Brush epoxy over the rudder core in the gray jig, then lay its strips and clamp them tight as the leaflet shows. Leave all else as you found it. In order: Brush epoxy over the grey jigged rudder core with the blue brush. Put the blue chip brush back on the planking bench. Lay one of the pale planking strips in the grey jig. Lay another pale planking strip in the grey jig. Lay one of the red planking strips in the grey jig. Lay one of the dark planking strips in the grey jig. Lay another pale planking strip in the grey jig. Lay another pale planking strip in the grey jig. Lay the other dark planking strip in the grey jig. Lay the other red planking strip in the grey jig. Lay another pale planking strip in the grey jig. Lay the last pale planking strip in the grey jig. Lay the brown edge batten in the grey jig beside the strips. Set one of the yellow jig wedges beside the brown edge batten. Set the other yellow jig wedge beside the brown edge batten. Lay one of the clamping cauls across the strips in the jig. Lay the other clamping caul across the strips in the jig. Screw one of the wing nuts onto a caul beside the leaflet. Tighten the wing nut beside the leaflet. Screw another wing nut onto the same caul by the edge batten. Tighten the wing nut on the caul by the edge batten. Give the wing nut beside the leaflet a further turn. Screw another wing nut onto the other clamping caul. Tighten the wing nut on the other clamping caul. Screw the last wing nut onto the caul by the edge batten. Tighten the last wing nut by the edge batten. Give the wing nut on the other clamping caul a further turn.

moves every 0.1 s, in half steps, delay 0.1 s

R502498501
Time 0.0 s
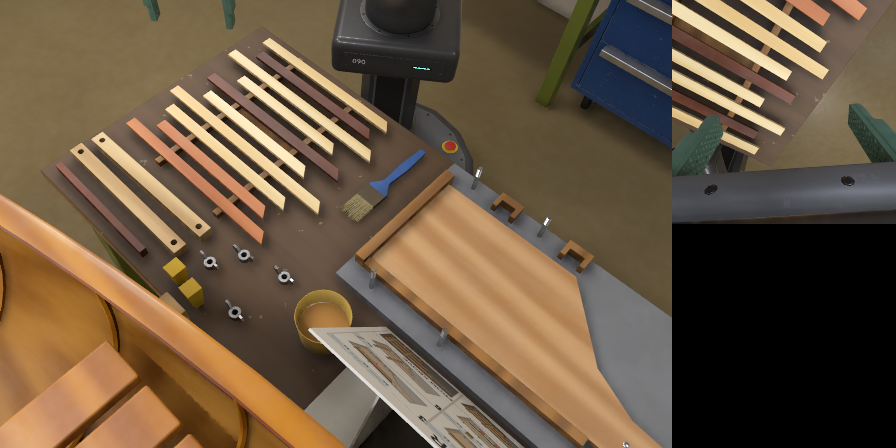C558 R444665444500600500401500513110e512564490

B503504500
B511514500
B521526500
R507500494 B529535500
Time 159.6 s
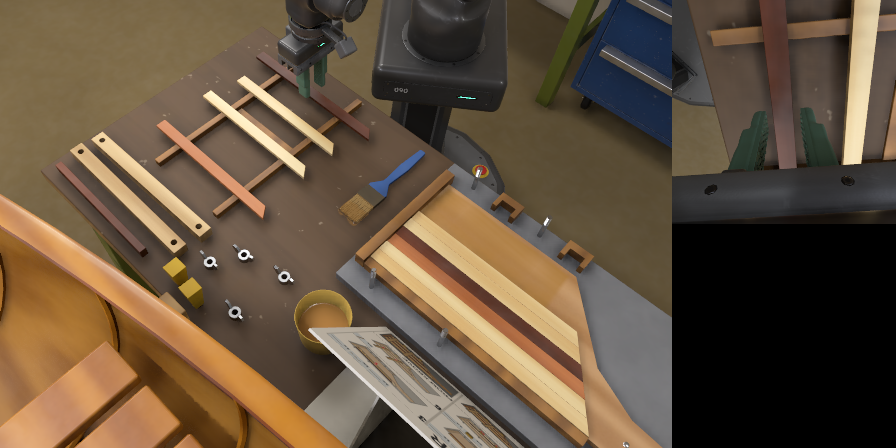C558 R490705448500600500432500427027e528563463

hold
R504500499
hold
hold
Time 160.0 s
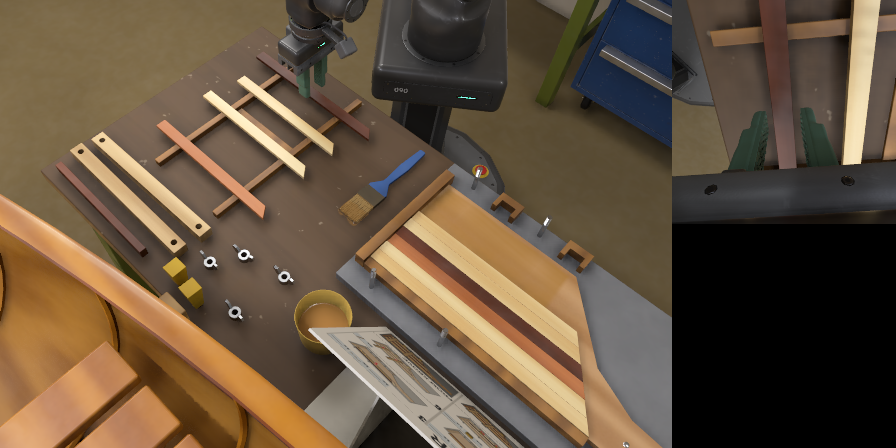C558 R490705447500600500431500427027e528563463

hold
hold
hold
hold
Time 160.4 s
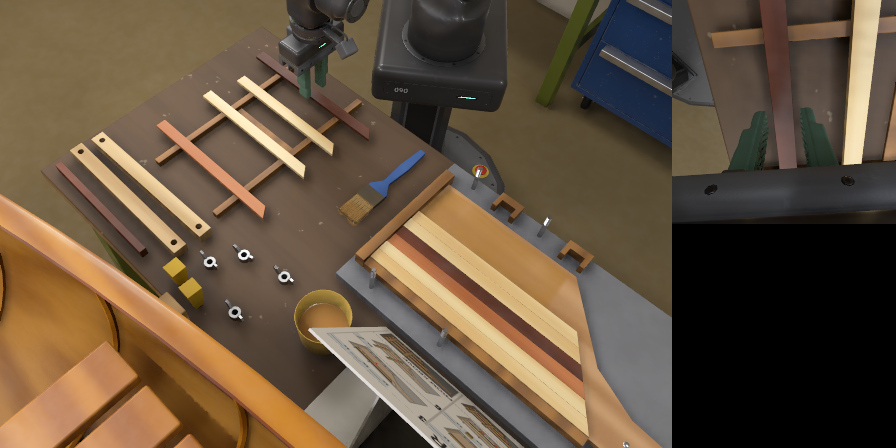C558 R490705447500600500431500427027e528563463

hold
hold
hold
hold
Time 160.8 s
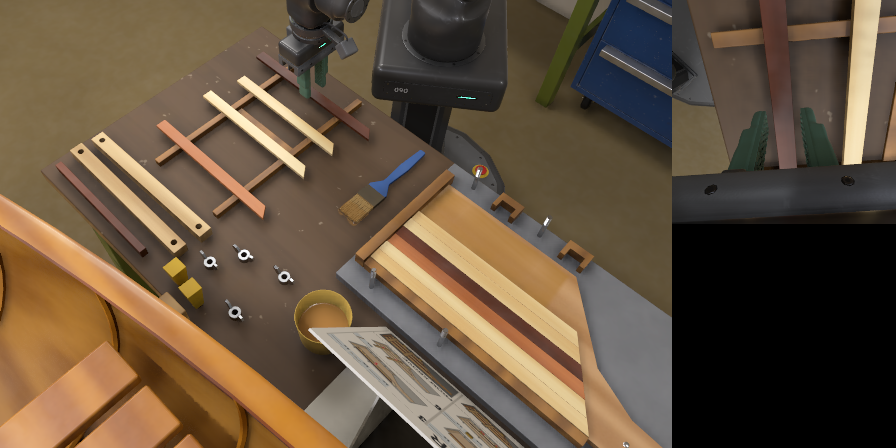C558 R490705447500600500431500427027e528563463

hold
hold
hold
hold
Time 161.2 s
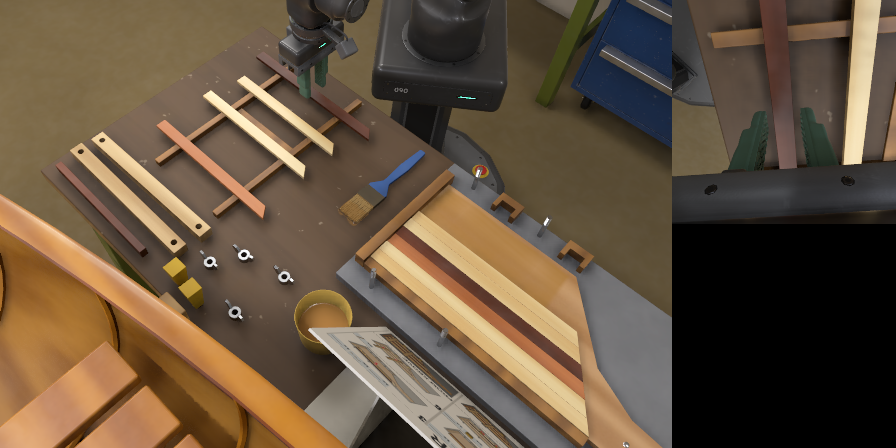C558 R490705447500600500431500427027e528563463

hold
hold
hold
hold
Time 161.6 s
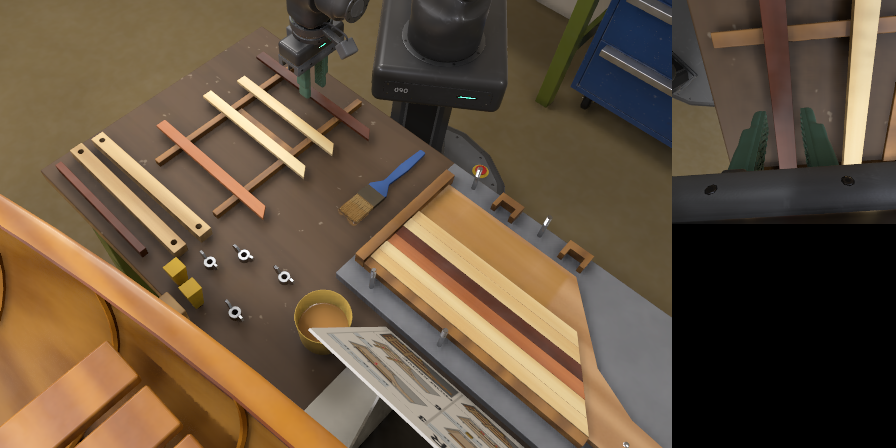C558 R490705447500600500431500427027e528563463

hold
hold
hold
hold
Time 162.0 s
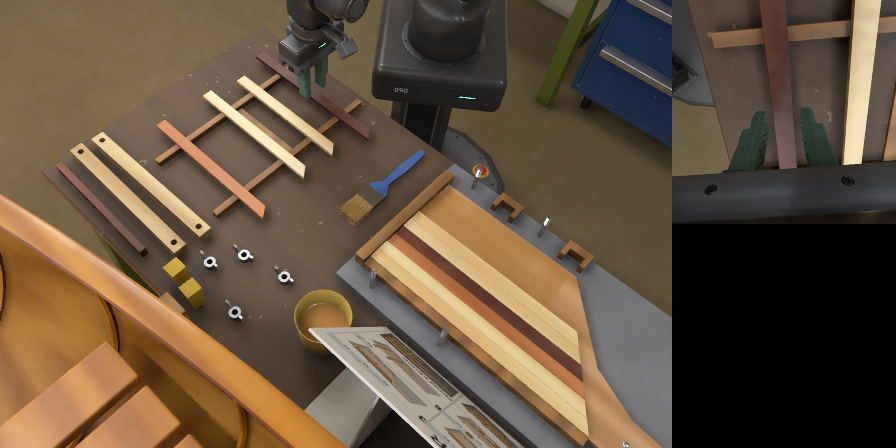C558 R490705447500600500431500427027e528563463

hold
hold
hold
hold
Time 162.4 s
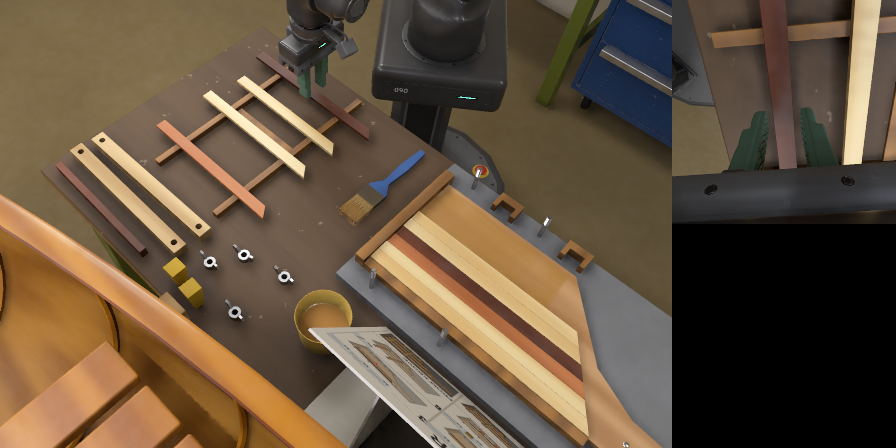C558 R490705447500600500431500427027e528563463

hold
hold
hold
hold
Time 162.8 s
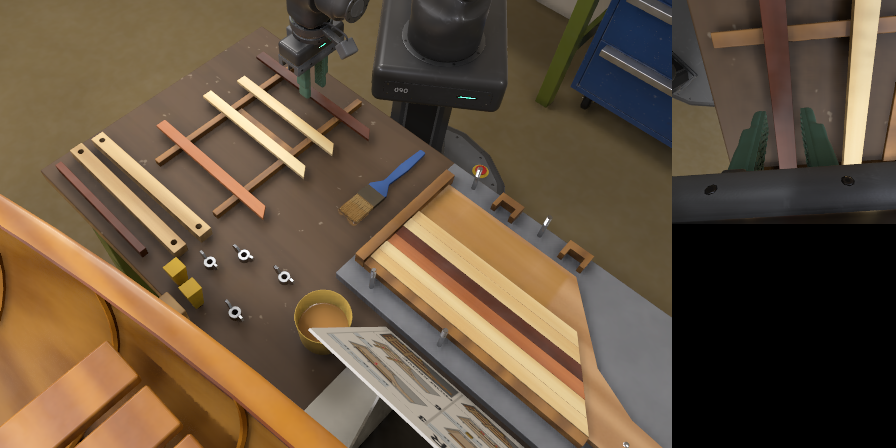C558 R490705447500600500431500427027e528563463

hold
hold
hold
hold
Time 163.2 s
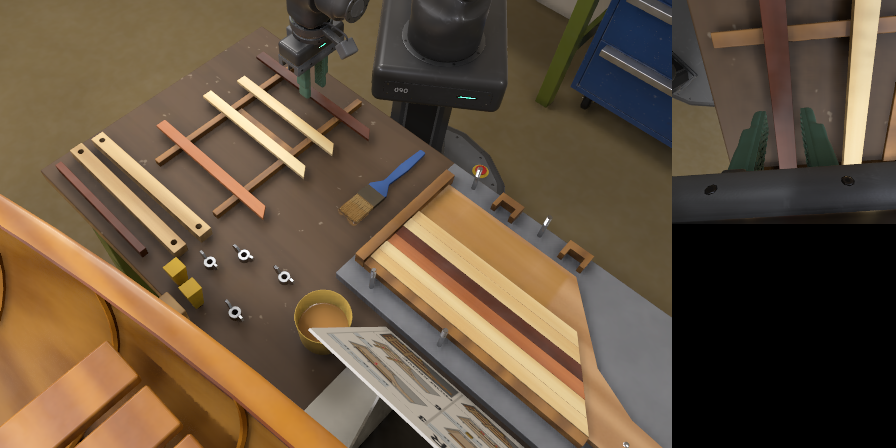C558 R490705447500600500431500427027e528563463

hold
hold
hold
hold
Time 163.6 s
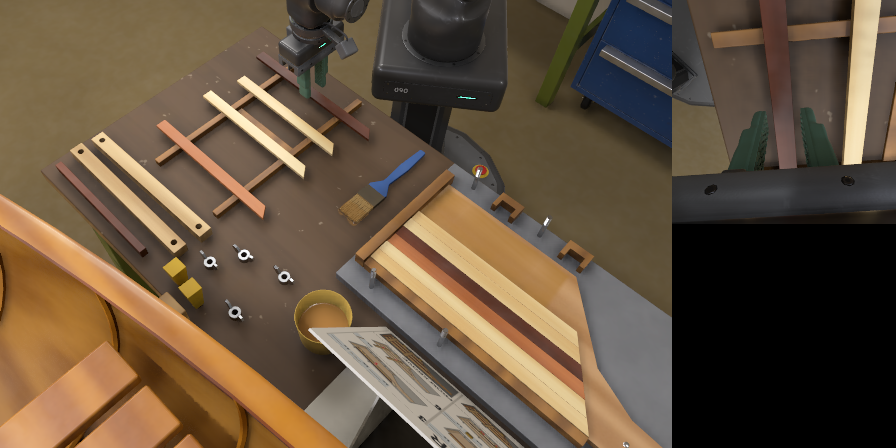C558 R490705447500600500431500427027e528563463

hold
hold
hold
hold
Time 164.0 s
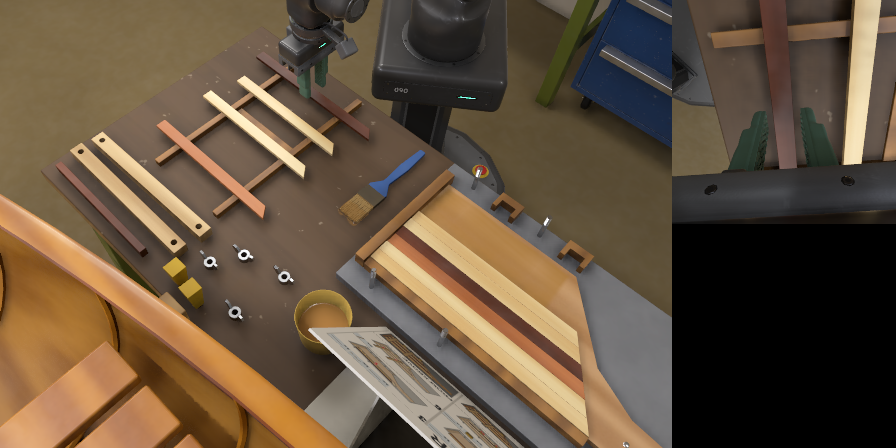C558 R490705447500600500431500427027e528563463

hold
hold
hold
hold
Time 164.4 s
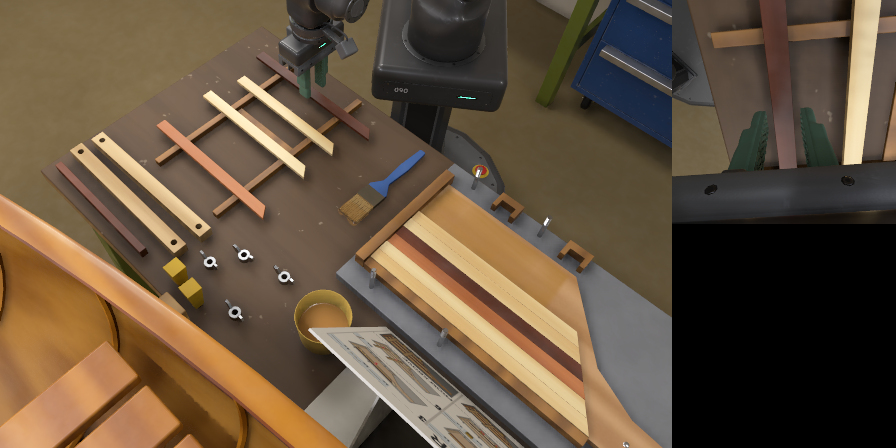C558 R490705447500600500431500427027e528563463

hold
hold
hold
hold
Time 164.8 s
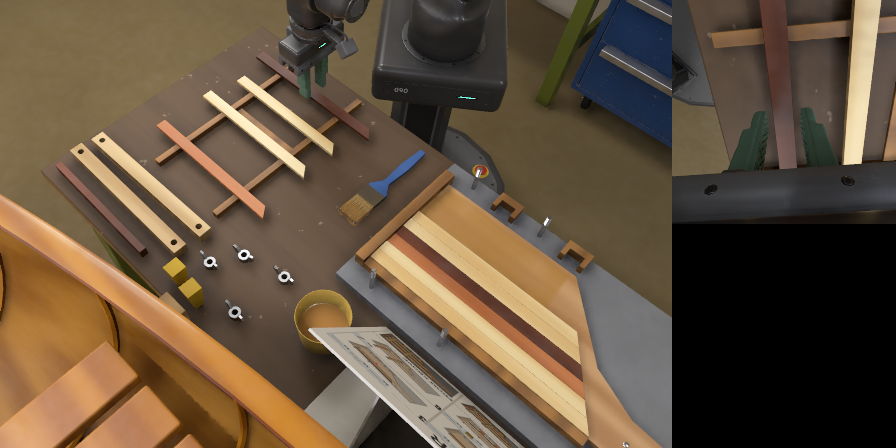C558 R490705447500600500431500427027e528563463

hold
hold
hold
hold
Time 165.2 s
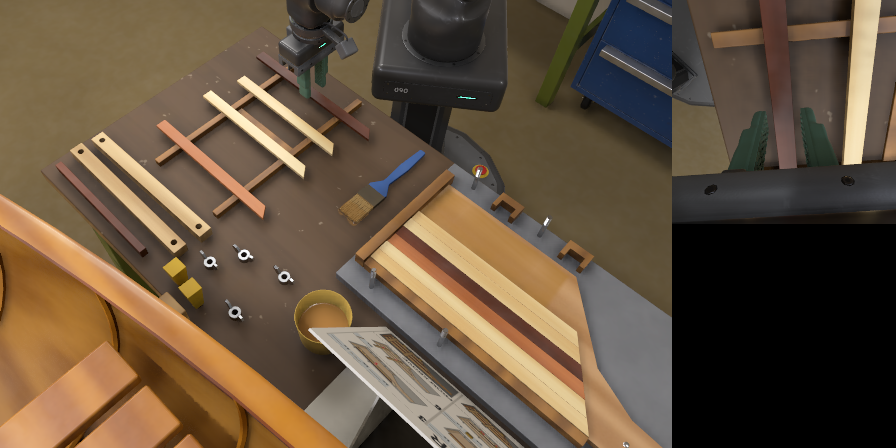C558 R490705447500600500431500427027e528563463

hold
hold
hold
hold
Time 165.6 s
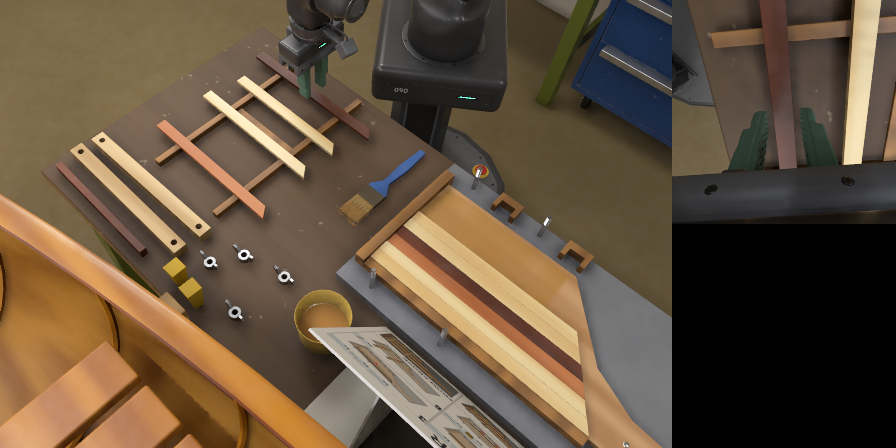C558 R490705447500600500431500427027e528563463

hold
R502508499
R502514499
R502516499
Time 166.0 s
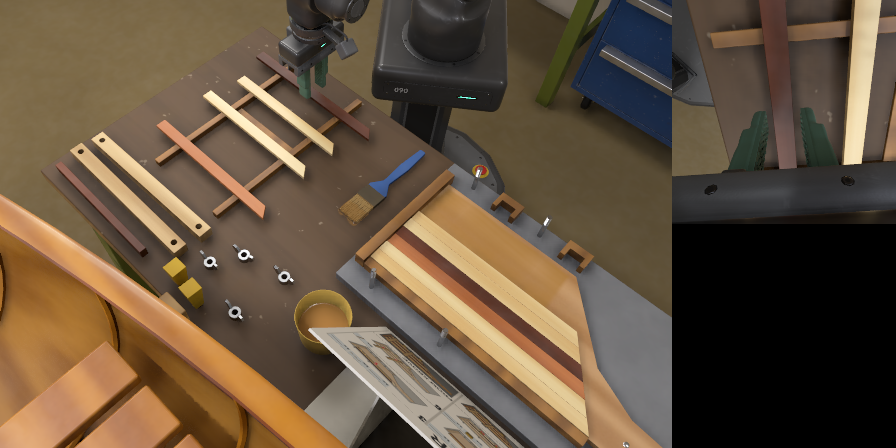C558 R490706447500600500431500427027e527564461

R502514499
R502508501
R501502502
hold
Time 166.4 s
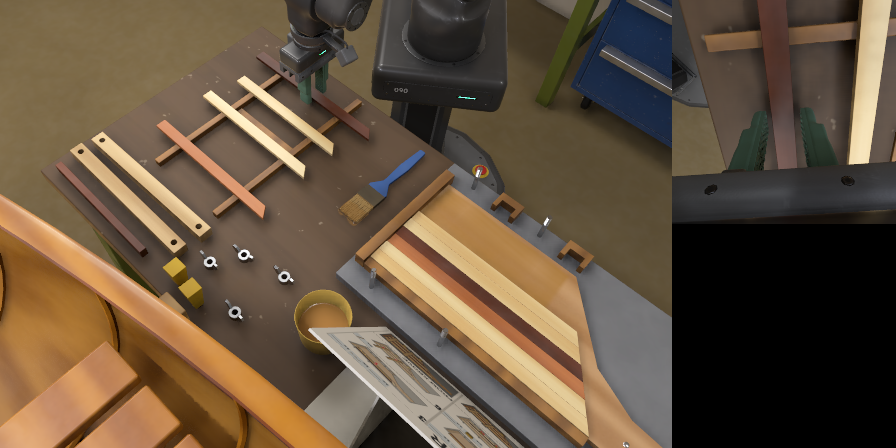C558 R490708447500600500431500427027e525565460

R500500500501500502472
hold
hold
hold
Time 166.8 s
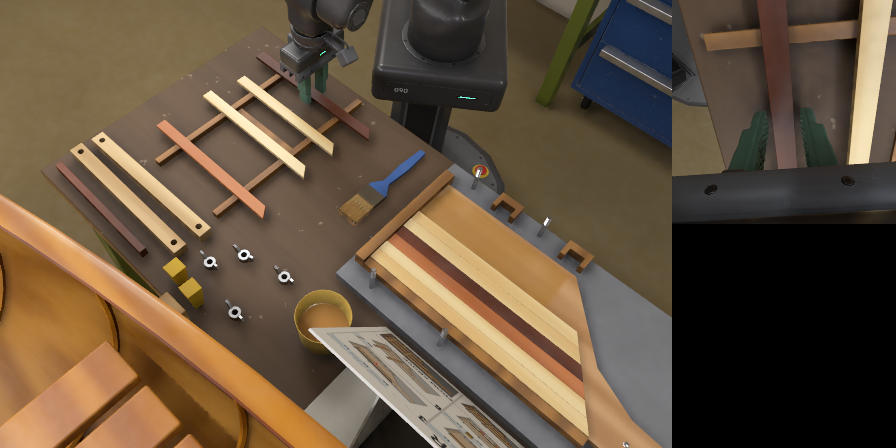C558 R490709447500600500432500427018e525565459

hold
hold
hold
hold
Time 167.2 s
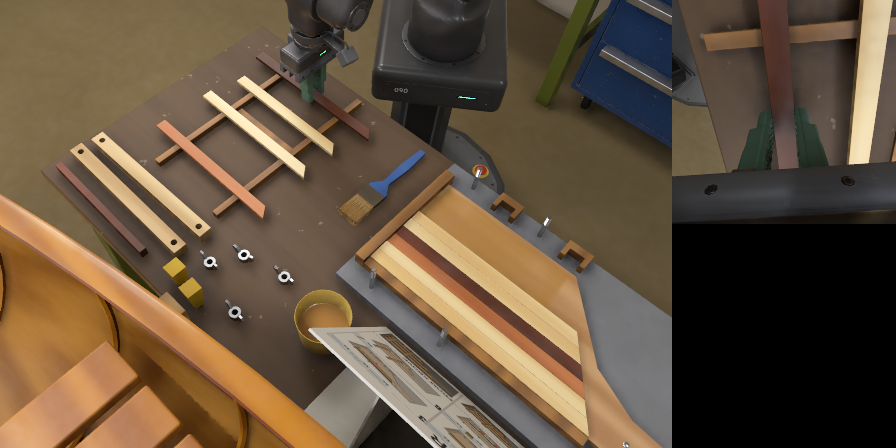C558 R490709447500600500431500427017e525565459

hold
hold
hold
hold
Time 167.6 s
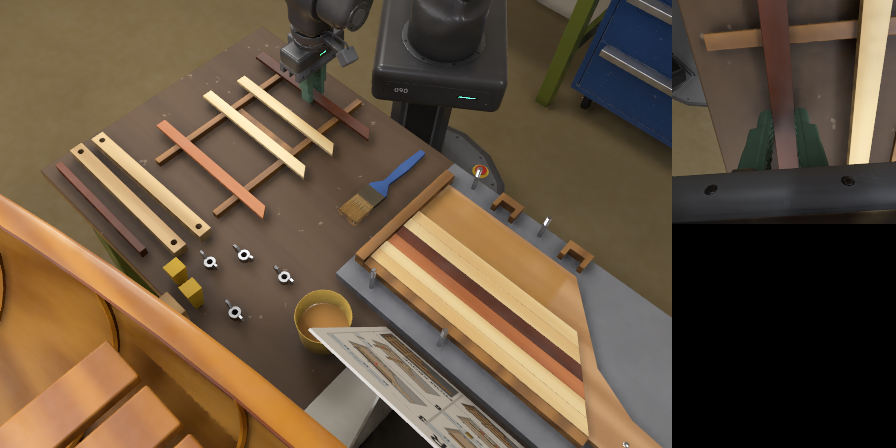C558 R490709447500600500431500427017e525565459

hold
hold
hold
hold
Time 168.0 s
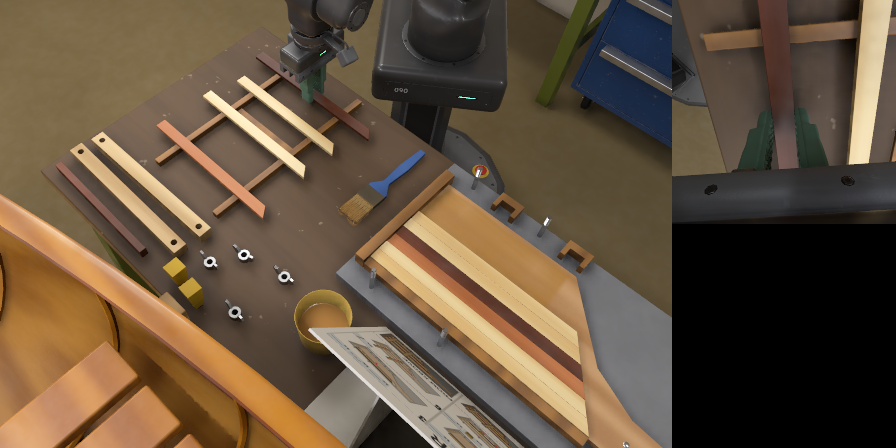C558 R490709447500600500431500427017e525565459

hold
hold
hold
hold
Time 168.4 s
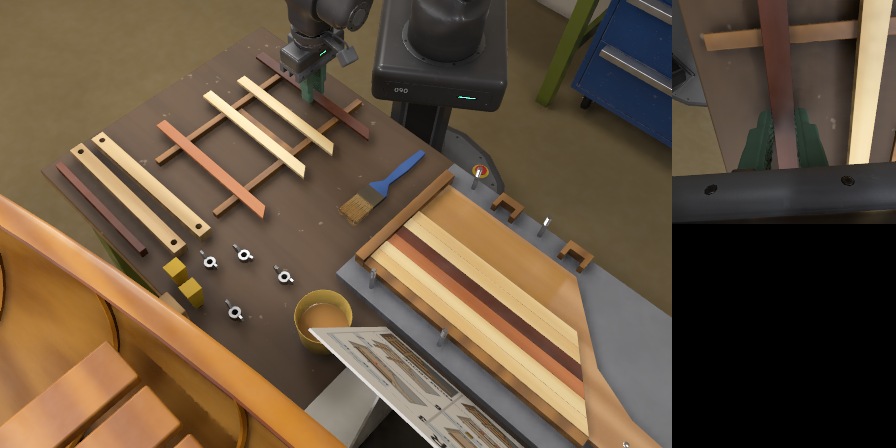C558 R490709447500600500431500427017e525565459

R511476489
R522454475
R538442458498500501500
R550444442496500501500
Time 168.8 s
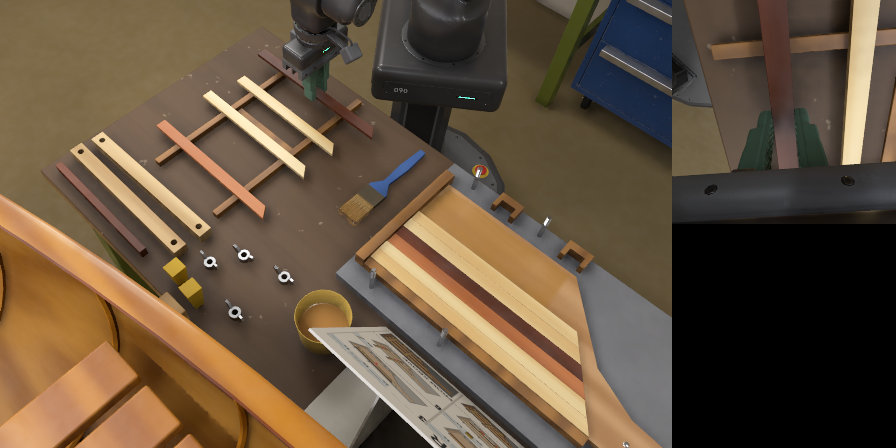C558 R493702444499600500431500427017e535561465

R559460429495500504500
R565480422495500504500
R569494419495500504500
R569498419495500504500
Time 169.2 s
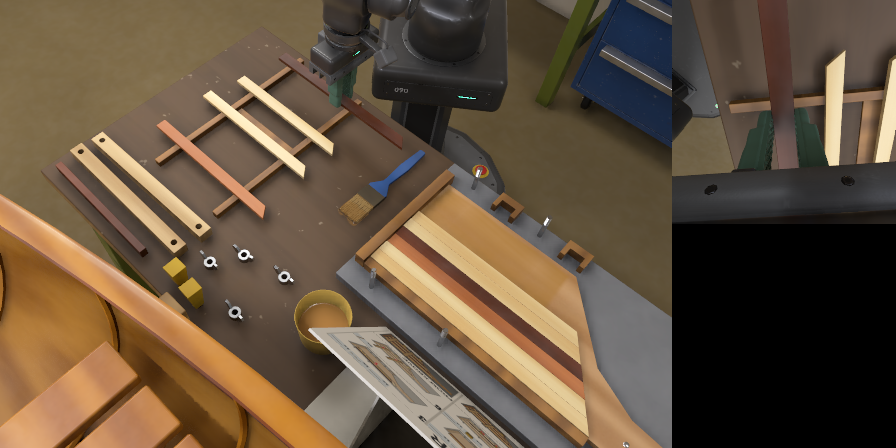C558 R506695428496600497431495427017e545560466

R567500419494500502500
R569500419492500502500
R569500419493500504500
R568500417495500504500
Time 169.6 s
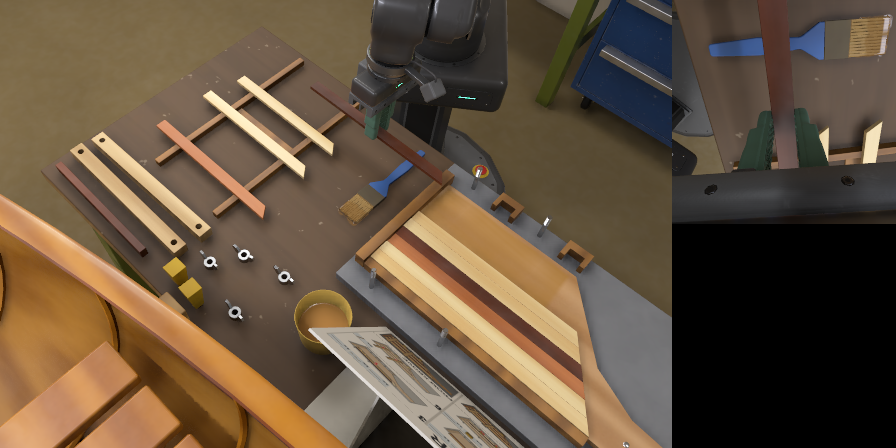C558 R521695410493600493432490428017e550561460

R567502419495500504500
R567502419493500504500
R569500419
R566500417495500504500
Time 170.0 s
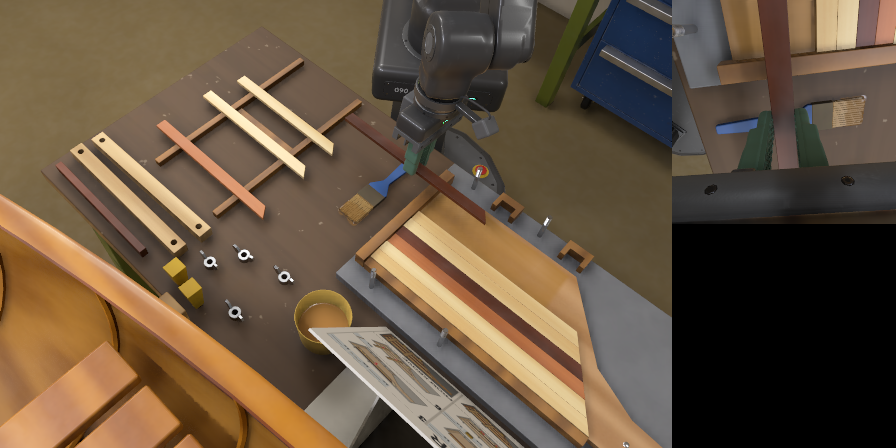C558 R536695392489599490432485428017e557564451

R566500417493500504500
R567500419493498504500
R567500421495498504500
R565504422495500504500
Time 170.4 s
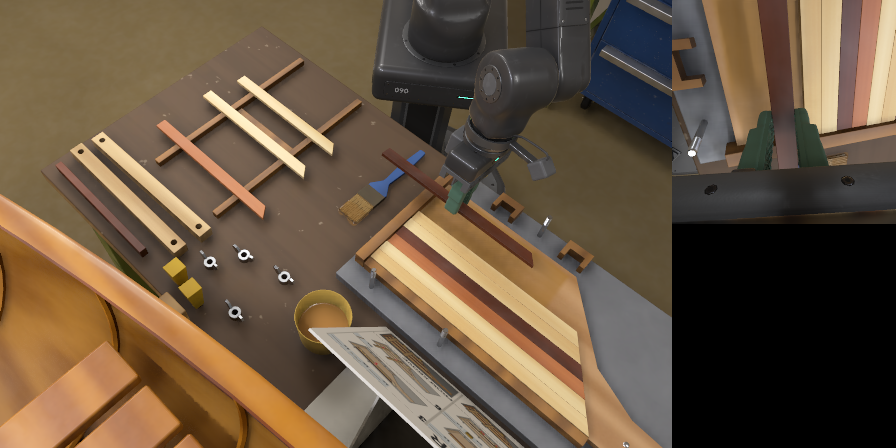C558 R550695374486598486433480429017e564568442

R559510428
R552516440
R534518459
R519518478498500501500
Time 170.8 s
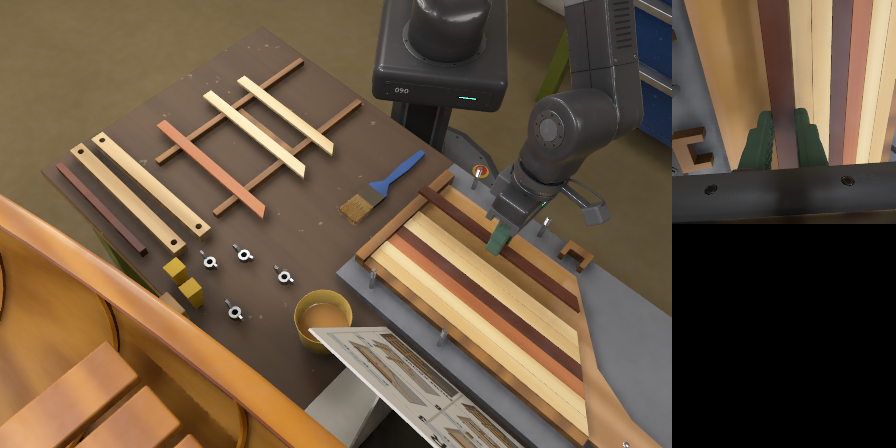C558 R563697359484598484433478429017e570575432

R507512494
hold
hold
hold
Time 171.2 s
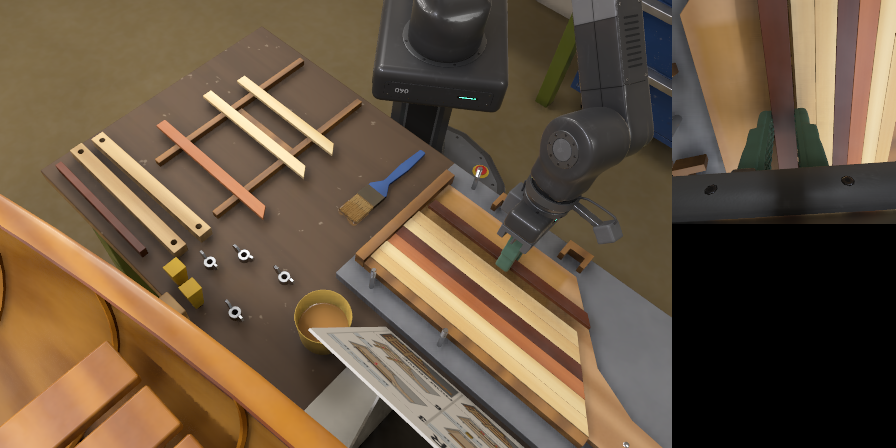C558 R564700358484597484433477429017e571576430

hold
hold
hold
R497496503
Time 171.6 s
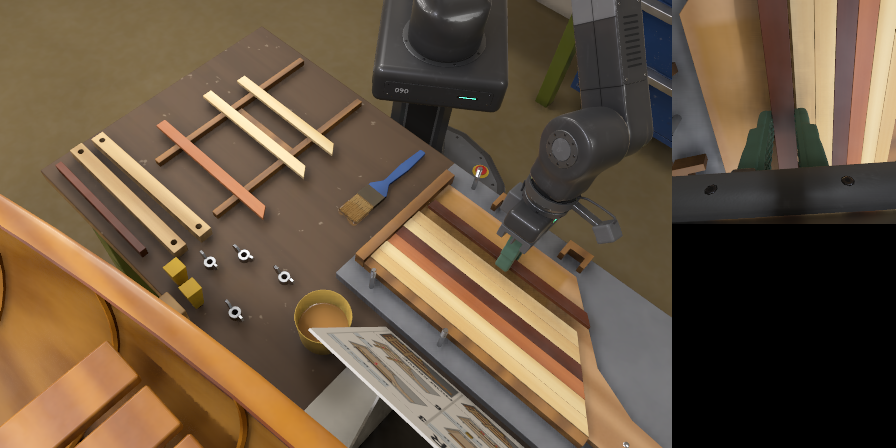C558 R564700358484597484433477429017e571576430

hold
hold
hold
hold
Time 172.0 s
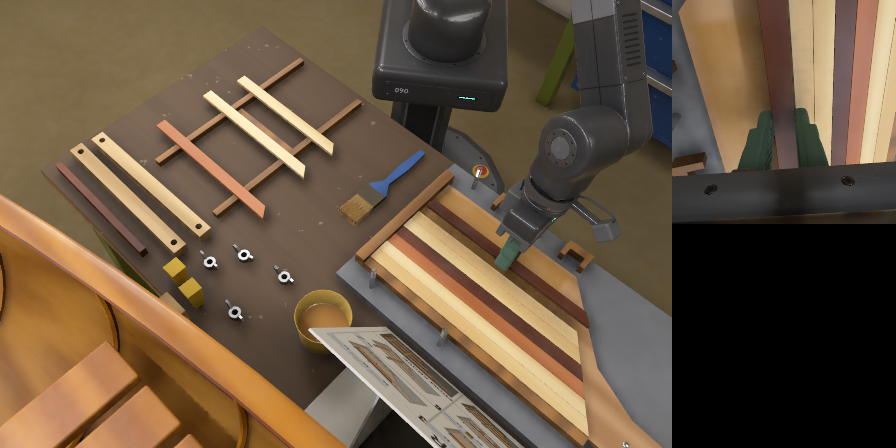C558 R564700358484597484433477429017e571576431

hold
hold
hold
hold
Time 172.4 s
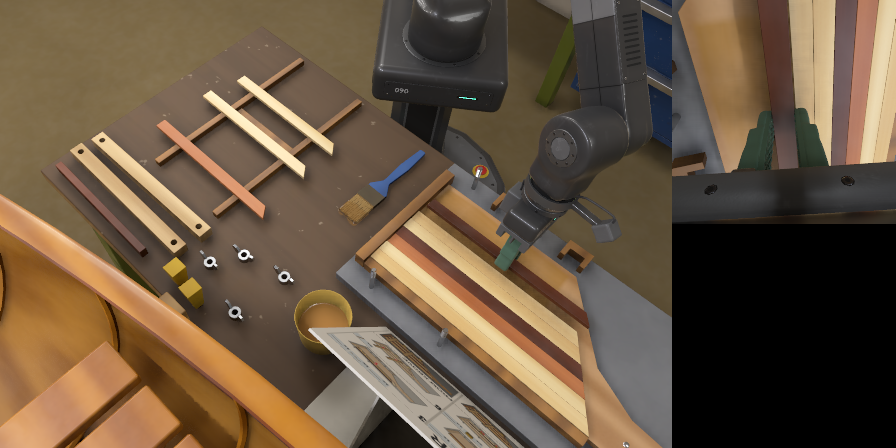C558 R564700358484597484433477429017e571576431

hold
hold
hold
hold
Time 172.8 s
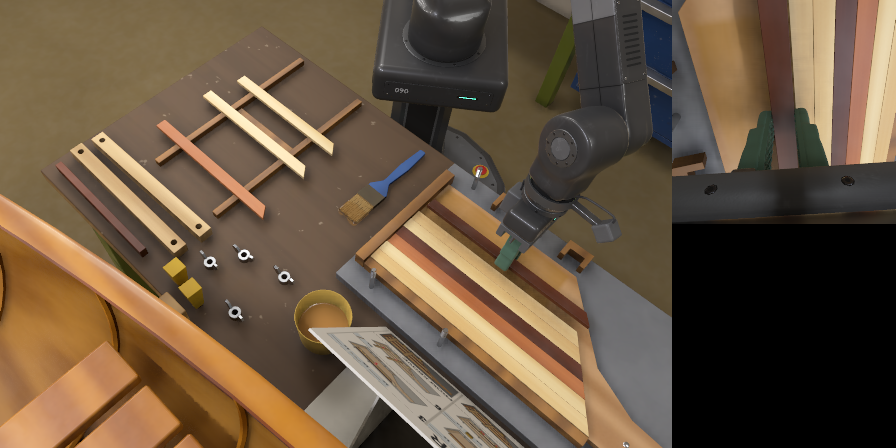C558 R564700358484597484433477429017e571576431

hold
hold
hold
hold
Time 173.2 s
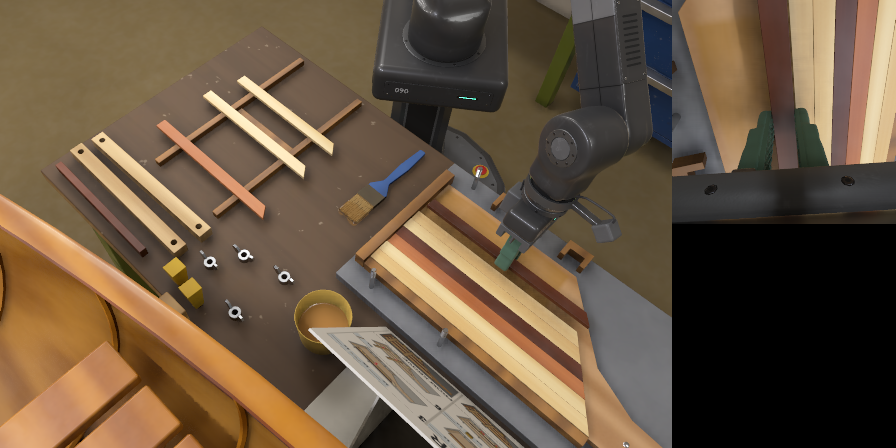C558 R564700358484597484433477429017e571576431

hold
hold
hold
hold
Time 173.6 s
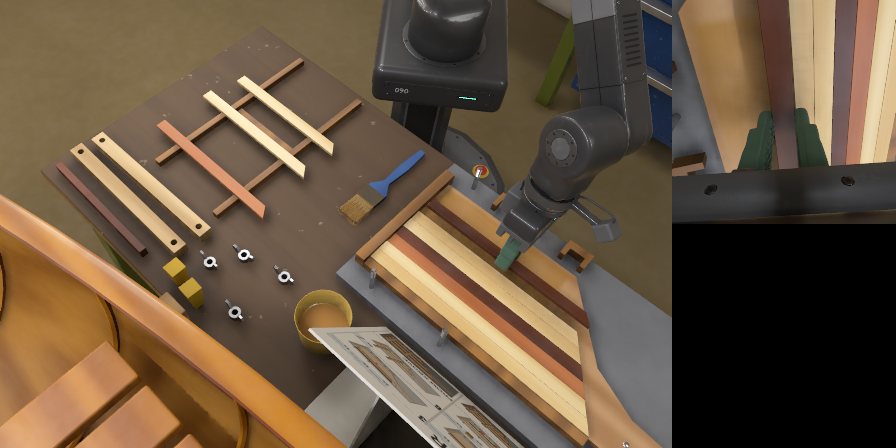C558 R564700358484597484433477429017e571576431

hold
hold
hold
hold
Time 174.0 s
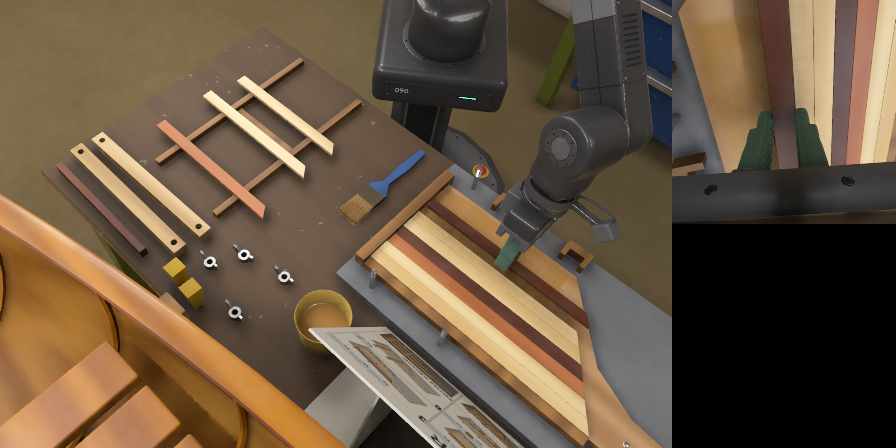C558 R564700358484597484433477429017e571576431

hold
hold
hold
hold
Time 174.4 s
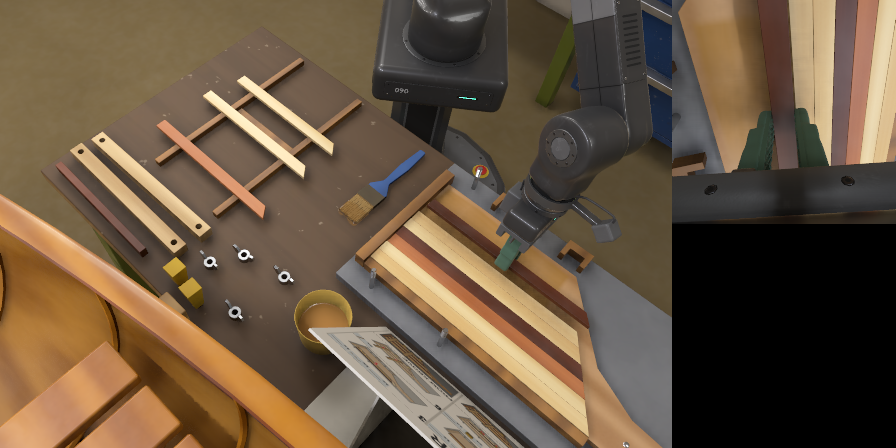C558 R564700358484597484433477429017e571576431

hold
hold
hold
hold
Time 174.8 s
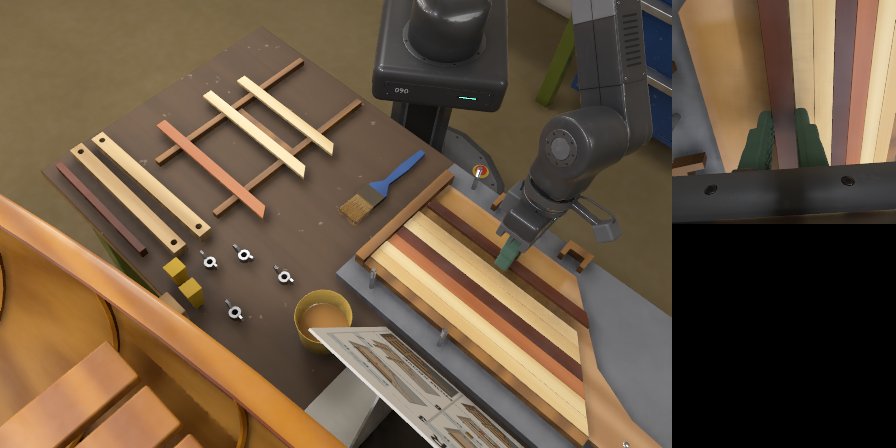C558 R564700358484597484433477429017e571576431

hold
hold
hold
hold
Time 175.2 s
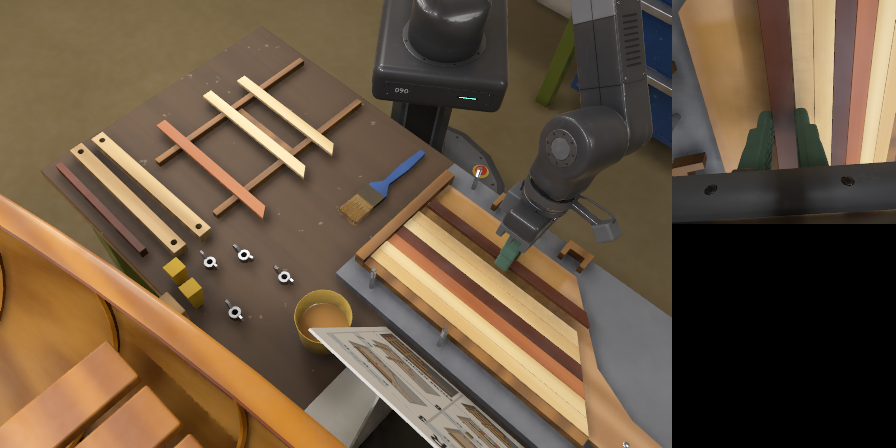C558 R564700358484597484433477429017e571576431

hold
hold
hold
hold
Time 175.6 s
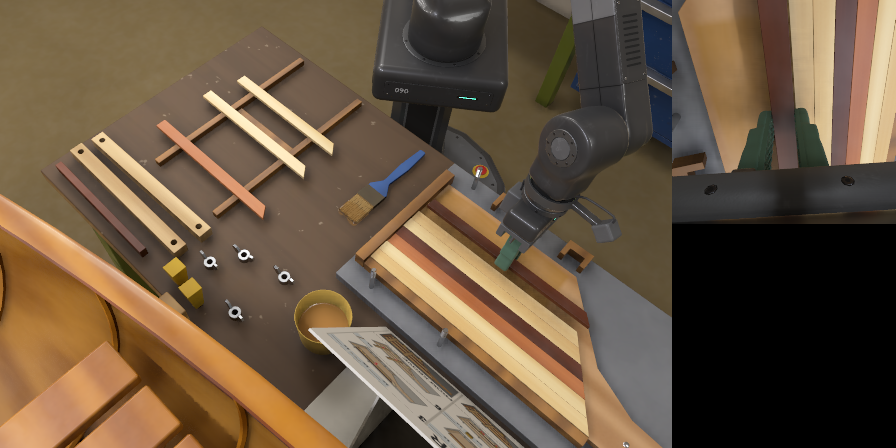C558 R564700358484597484433477429017e571576431

hold
hold
hold
hold
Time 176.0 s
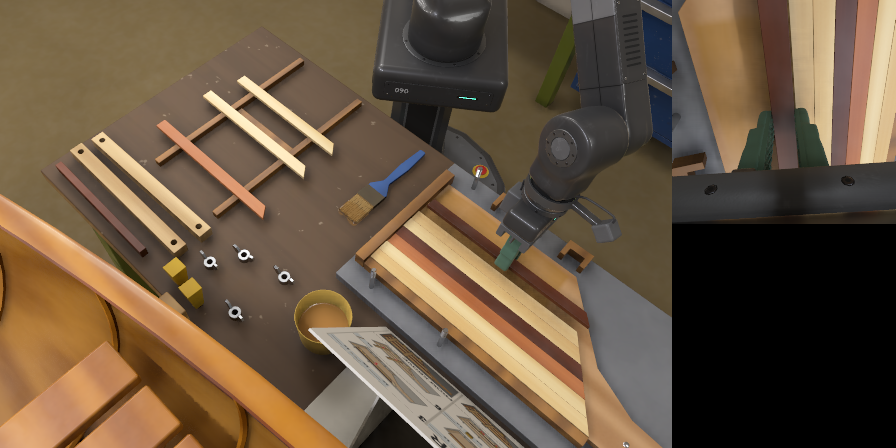C558 R564700358484597484433477429017e571576431

hold
hold
hold
hold
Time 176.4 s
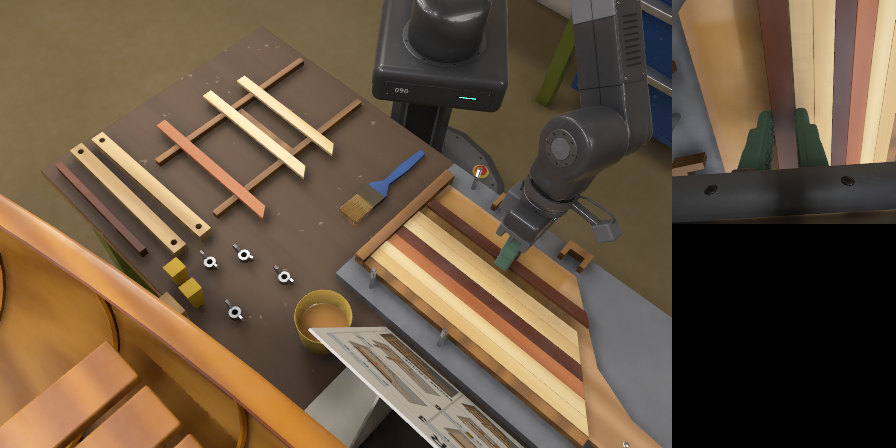C558 R564700358484597484433477429017e571576431

hold
hold
hold
hold
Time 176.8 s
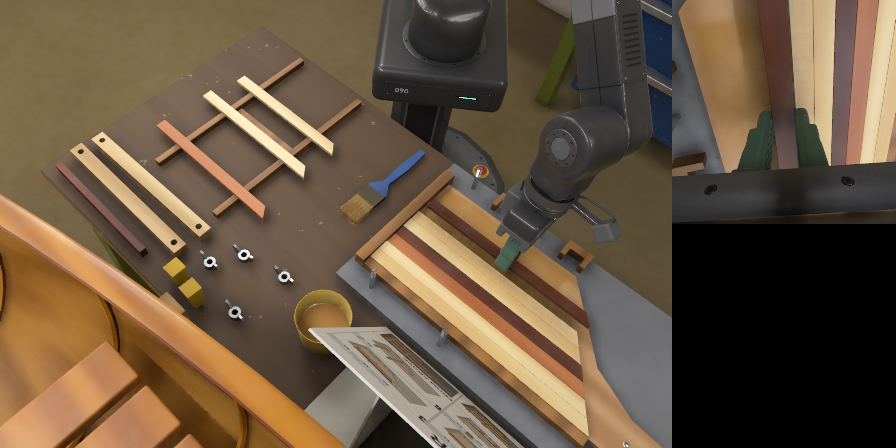C558 R564700358484597484433477429017e571576431

hold
hold
hold
hold
